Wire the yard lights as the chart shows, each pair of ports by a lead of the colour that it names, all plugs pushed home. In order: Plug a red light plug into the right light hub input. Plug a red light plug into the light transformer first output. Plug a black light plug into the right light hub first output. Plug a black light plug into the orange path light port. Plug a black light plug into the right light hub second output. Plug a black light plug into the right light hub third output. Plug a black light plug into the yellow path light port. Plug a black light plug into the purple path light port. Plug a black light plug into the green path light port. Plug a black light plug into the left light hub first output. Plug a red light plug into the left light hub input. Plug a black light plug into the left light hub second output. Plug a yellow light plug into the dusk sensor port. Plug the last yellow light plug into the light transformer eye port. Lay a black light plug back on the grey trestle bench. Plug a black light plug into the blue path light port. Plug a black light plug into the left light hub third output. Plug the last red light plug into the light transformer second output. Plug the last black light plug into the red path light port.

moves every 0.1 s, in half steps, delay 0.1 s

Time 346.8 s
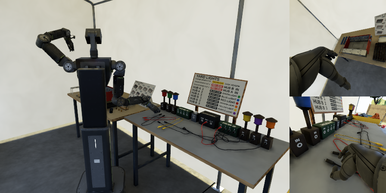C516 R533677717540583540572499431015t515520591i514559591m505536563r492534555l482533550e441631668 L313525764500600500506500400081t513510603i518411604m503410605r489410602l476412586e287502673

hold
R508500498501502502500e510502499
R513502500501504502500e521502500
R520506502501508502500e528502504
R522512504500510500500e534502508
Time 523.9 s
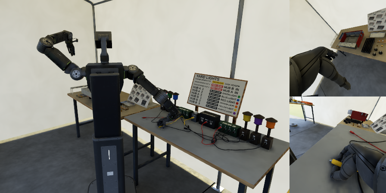C516 R534686644460587470439499579015t514520590i514558592m506537562r492534555l482533550e531602599 L332533714500600500516500401081t513510603i518411604m503410605r489410602l476412586e316510622

Ri500495500
Rt500502500i500495500
Rt500502500i501495500
Rt500502500i501495500
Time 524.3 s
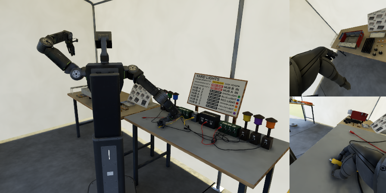C516 R534686645460587470439499579007t514525591i515552592m506537562r492534555l482533550e531603599 L332533714500600500516500401081t513510603i518411604m503410605r489410602l476412586e316510622

Ri501495500
Rt500500499i500499499
R499502498t500503498i500497498m500500499r500500499l501500499
Rt501506497i501495497m500500497r500500497l501500498
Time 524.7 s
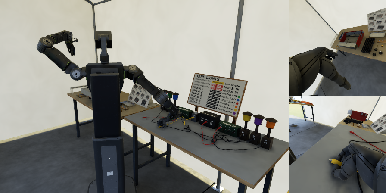C516 R534686645460587470439499579005t514525591i516548592m506537562r492534555l482533550e531603599 L332533714500600500516500401081t513510603i518411604m503410605r489410602l476412586e316510622

Ri501495497
Rt501507498i501493497m500500497l500500498
R500502500m500500497r500500498l500500498
Rr500500498
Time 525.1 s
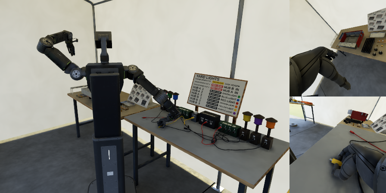C516 R534687645460587470439499579003t515526590i516547591m506537559r492534553l482533548e531603599 L332533714500600500516500401081t513510603i518411604m503410605r489410602l476412586e316510622

Rm500500497r500500498l500500498
R499502498
Rm500500498r500500498l500501498
Rm500500498r500500498
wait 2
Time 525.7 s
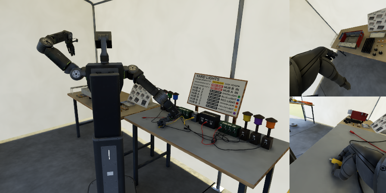C516 R534687645460587470439499579003t515527590i515547591m506537554r492534549l482534544e531603599 L332533714500600500516500401081t513510603i518411604m503410605r489410602l476412586e316510622

R499492498m500501499r500501499l500501499
R499482498e510480493
R499466498
R500456500500502500500
R501456504500512500500r499501499
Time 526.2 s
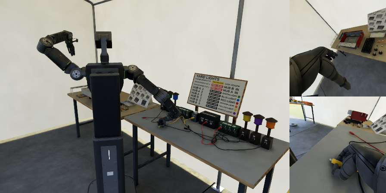C516 R534684645460587470439499579003t515526590i515547592m506538553r492535548l482535543e532600598 L332533714500600500516500401081t513510603i518411604m503410605r489410602l476412586e316510622

R505464509498522501500
R510476512498530501500
R512484511500532500500
R510490512501534502500
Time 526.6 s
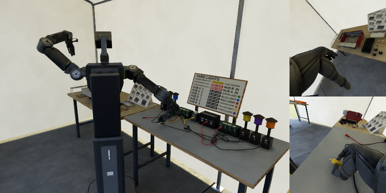C516 R535678646457587474448500585003t515526590i515547592m506538553r491536547l482535543e532596594 L332533714500600500516500401081t513510603i518411604m503410605r489410602l476412586e316510622

R510492512501534502500
R507494510500532500500
R507494510500532500500e469516476
R508494512500532500500e461526477
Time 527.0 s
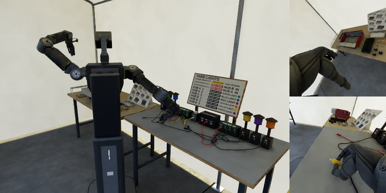C516 R537676648452586483466500594003t515526590i515547592m506538553r491536547l482535543e529596590 L332533714500600500516500401081t513510603i518411604m503410605r489410602l476412586e316510622

R510494512500532500500e455532478
R510494512500532500500e454532481
R510496512500534500500e453532483
R510496512502534499500e453530485
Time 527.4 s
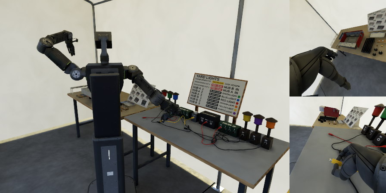C516 R538675651450586492485500599003t515526590i515547592m506538553r491536547l482535543e522601587 L332533714500600500516500401081t513510603i518411604m503410605r489410602l476412586e316510622

R511496509500534500500e460522487
R512494511500532500500e461522489
R514494510500532500500e462524491
R516494510499532498500e463520491
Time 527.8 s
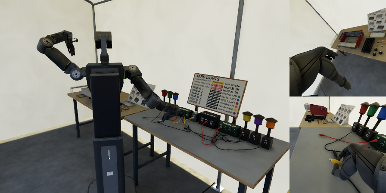C516 R540674653449586503505500600003t515526590i515547592m506538553r491536547l482535543e515606584 L332533714500600500516500401081t513510603i518411604m503410605r489410602l476412586e316510622

R515492508501532497500e470510491
R515492508500532500500e476504489
R516492510500532500500e480502490
R518494509500534500500e480502490
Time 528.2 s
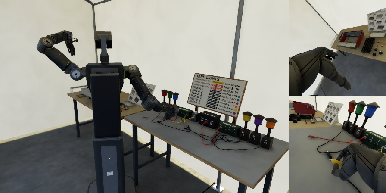C516 R543673655452586513527500596003t515526590i515547592m506538553r491536547l482535543e509608582 L332533714500600500516500401081t513510603i518411604m503410605r489410602l476412586e316510622

R518492509502534499500
R517492507502534499500
R518492509500532500500
R519492509500532500500
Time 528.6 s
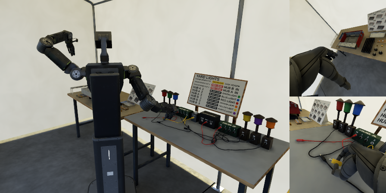C516 R546672657455586522544500590003t515526590i515547592m506538553r491536547l482535543e506608581 L332533714500600500516500401081t513510603i518411604m503410605r489410602l476412586e316510622

R519492509500532500500
R522494510499532498500
R523494512499532498500
R523494512500532500500
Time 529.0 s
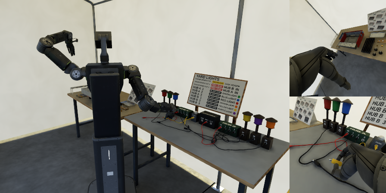C516 R550671659460587530560500580003t515526590i515547592m506538553r491536547l482535543e504608580 L332533714500600500516500401081t513510603i518411604m503410605r489410602l476412586e316510622

R520494510502534499500
R522494510502534499500
R523494507500532500500
R525492507500532500500
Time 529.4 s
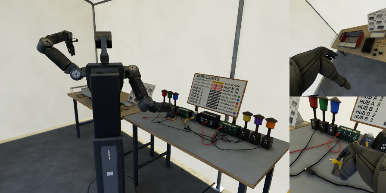C516 R554670661467587538575500566003t515526590i515547592m506538553r491536547l482535543e502609580 L332533714500600500516500401081t513510603i518411604m503410605r489410602l476412586e316510622

R526494509499532498500
R526496509499534498500e485520511
R524496509500534500500
R524496509500534500500
